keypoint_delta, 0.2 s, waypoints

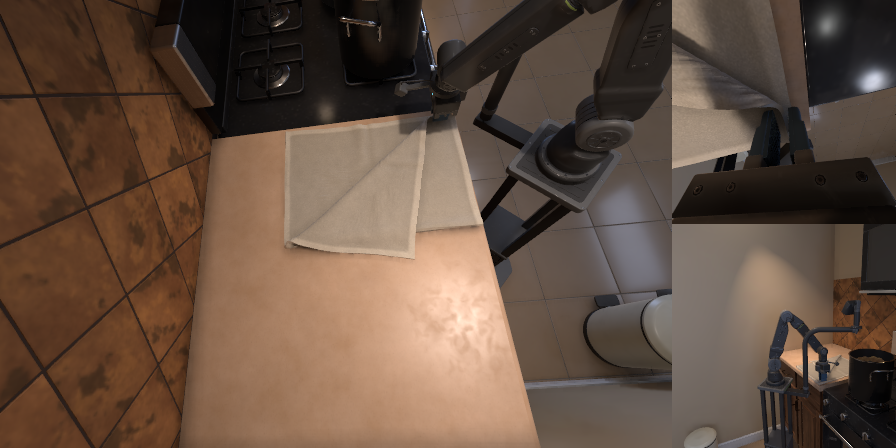R 188 677 574, 6 99 12, -4 -11 99, 13. Camera 704, -11 92 38, 99 12 0

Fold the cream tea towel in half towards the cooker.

R498497501504503489503497521
